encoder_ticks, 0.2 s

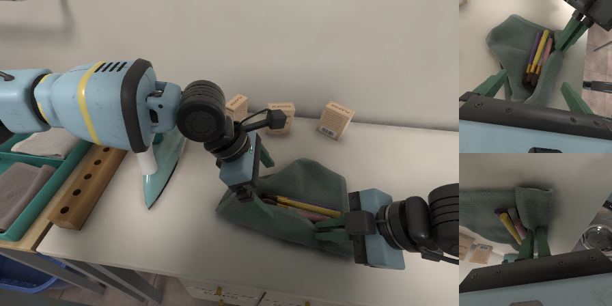R joints 130 60 -120 136 -108 38 -13, 397 -142 860, 20 53 -83, -97 0 -24, 9. L joints 119 29 -96 109 95 -51 -12, 454 -26 905, 0 -56 -83, -100 0 0, 110. Torso joints 382. Base. Head 9 49. Camera 200 12 1282, 65 10 -75, 15 -99 0
3524,2727,680,3593,816,2477,1898,9,3401,2378,953,3293,3126,1472,1912,110,382,0,0,2048,2147,2601

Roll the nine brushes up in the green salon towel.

3521,2725,681,3599,800,2484,1913,6,3401,2378,953,3293,3126,1472,1912,110,382,0,0,2048,2149,2601
